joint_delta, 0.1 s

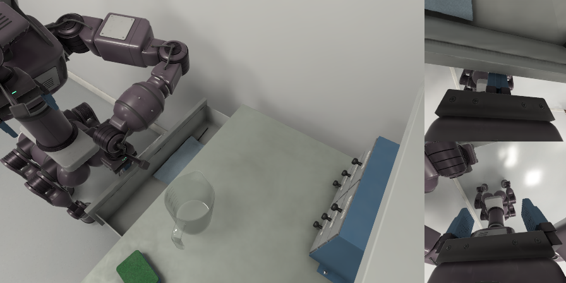R joints 119 55 -41 122 -65 116 -78, 522 -83 1138, 0 0 -100, 0 -100 0, 94. L joints 109 48 -82 112 84 -81 89, 601 22 828, -3 0 -100, 1 -100 0, 0. Torso joints 102. Camera 1100 -144 1565, -35 47 -81, 81 59 -1

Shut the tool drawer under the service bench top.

L503498492480439512494501
